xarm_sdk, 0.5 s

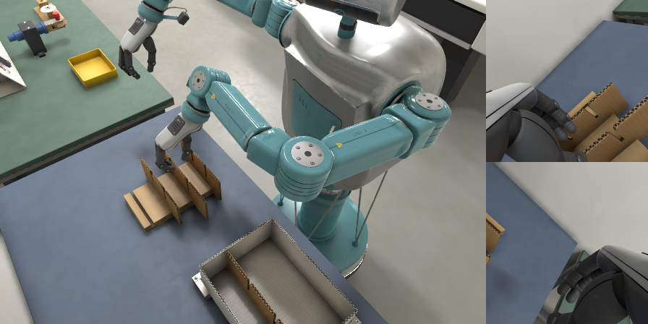R 499 -313 214, 0 0 -100, 100 9 0, 25, tips 15 27 124, 21 67 125, 4 67 125. L 534 -55 124, 0 0 -100, -100 -8 0, 26, tips 15 -26 124, 21 -67 125, 4 -67 125. Base. Camera 701 521 811, -34 -54 -77, -85 53 0
right.set_servo_cartesian([498.6, -312.9, 213.7, -180.0, -0.2, 95.1])
right.set_gripper_position(223)
right.move_thumb(14.7, 27.0, 124.4)
right.move_index(21.0, 67.4, 125.4)
right.move_middle(4.3, 67.0, 124.9)
left.set_servo_cartesian([534.0, -55.1, 123.8, 179.9, 0.0, -85.1])
left.set_gripper_position(230)
left.move_thumb(14.9, -26.2, 124.2)
left.move_index(20.6, -67.2, 125.4)
left.move_middle(3.7, -67.3, 125.3)
base.move(0.0, 0.0, 0.0)

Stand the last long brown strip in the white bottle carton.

right.set_gripper_position(225)
right.move_thumb(14.9, 26.6, 124.4)
right.move_index(21.0, 67.6, 125.5)
right.move_middle(4.3, 67.1, 124.9)
left.set_servo_cartesian([533.2, -56.5, 86.2, 179.9, 0.0, -85.1])
left.set_gripper_position(184)
left.move_thumb(14.9, -29.2, 124.2)
left.move_index(21.6, -64.2, 125.4)
left.move_middle(3.7, -64.7, 125.3)
base.move(0.0, -0.1, 0.0)
